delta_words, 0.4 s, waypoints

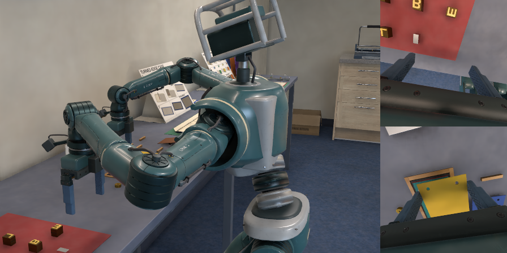R -244 495 1473, 2 100 1, 34 -1 94, 89. L -251 442 959, 0 100 0, 38 0 93, 109. Base. Camera 557, 0 26 97, 100 0 0

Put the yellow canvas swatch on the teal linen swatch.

R right 16 down 17 near 40 cw 1 close 12 L right 0 B500500500
